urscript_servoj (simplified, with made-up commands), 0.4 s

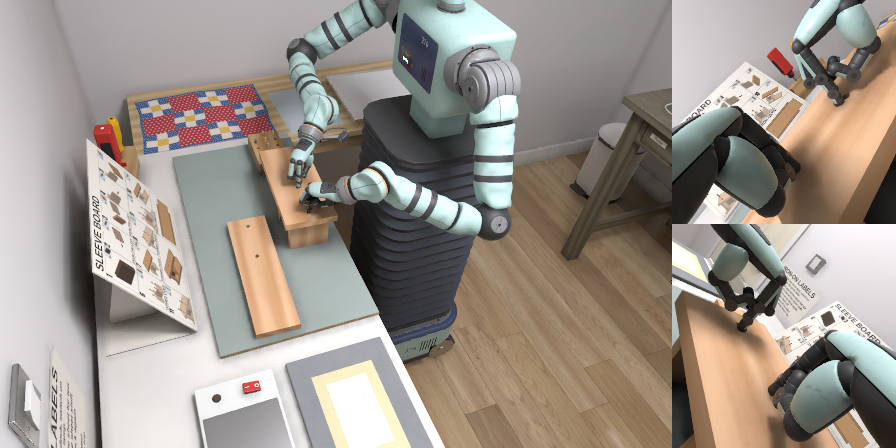R joints 53 25 -73 107 26 -61 81, 408 98 991, 21 30 -93, 73 59 35, 0, tips 18 37 67, 14 41 105, 5 37 62. L joints 1 34 -11 124 57 -63 19, 408 191 992, 27 -24 -93, -83 43 -35, 0, tips 18 -37 68, 14 -40 104, 5 -37 62. Torso joints 368. Base. Camera 716 1077 1867, -28 -65 -70, -94 35 5
right: servoj([0.9241, 0.4436, -1.2659, 1.8590, 0.4605, -1.0681, 1.4160])
right: rq_move(255)
right: set_thumb([0.018, 0.037, 0.067])
right: set_index([0.014, 0.041, 0.105])
right: set_middle([0.005, 0.037, 0.062])
left: servoj([0.0165, 0.5993, -0.1938, 2.1647, 0.9993, -1.1032, 0.3301])
left: rq_move(255)
left: set_thumb([0.018, -0.037, 0.068])
left: set_index([0.014, -0.040, 0.104])
left: set_middle([0.005, -0.037, 0.062])
set_torso([0.368])
set_base([0.000, 0.000, 0.0000])

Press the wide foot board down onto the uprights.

right: servoj([0.9186, 0.4284, -1.2832, 1.8018, 0.4490, -1.0300, 1.4007])
right: rq_move(254)
right: set_thumb([0.017, 0.037, 0.068])
right: set_index([0.014, 0.039, 0.105])
left: servoj([0.0214, 0.5878, -0.2118, 2.1125, 0.9898, -1.0750, 0.2960])
left: set_index([0.015, -0.040, 0.105])
set_torso([0.366])
set_base([0.000, 0.000, -0.0002])
